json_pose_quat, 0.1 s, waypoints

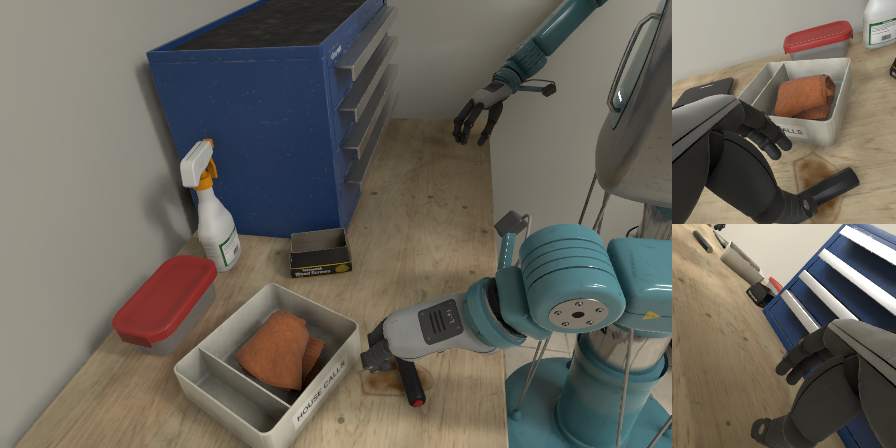R 405 -94 62, 15 36 -92, 36 85 39, 51, tips 15 14 124, 21 79 125, 4 79 125. L 248 528 82, 26 -29 -92, -74 -68 0, 52, tips 15 -14 124, 21 -80 125, 4 -81 125. Base. Camera 95 837 512, 51 -64 -57, -82 -57 -9
{"right": {"position": [0.405, -0.094, 0.062], "rotation": [0.041, 0.197, 0.960, 0.194], "gripper": 0.051, "thumb": [0.015, 0.014, 0.124], "index": [0.021, 0.079, 0.125], "middle": [0.004, 0.079, 0.125]}, "left": {"position": [0.248, 0.528, 0.082], "rotation": [0.083, 0.897, -0.393, 0.184], "gripper": 0.052, "thumb": [0.015, -0.014, 0.124], "index": [0.021, -0.080, 0.125], "middle": [0.004, -0.081, 0.125]}, "base": [0.000, 0.000, 0.000]}

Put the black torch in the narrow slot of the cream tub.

{"right": {"thumb": [0.015, 0.013, 0.124], "index": [0.021, 0.079, 0.126], "middle": [0.004, 0.080, 0.126]}, "left": {"position": [0.245, 0.527, 0.078], "rotation": [0.084, 0.897, -0.389, 0.191], "gripper": 0.051, "thumb": [0.015, -0.014, 0.125], "index": [0.021, -0.080, 0.126], "middle": [0.004, -0.079, 0.125]}}
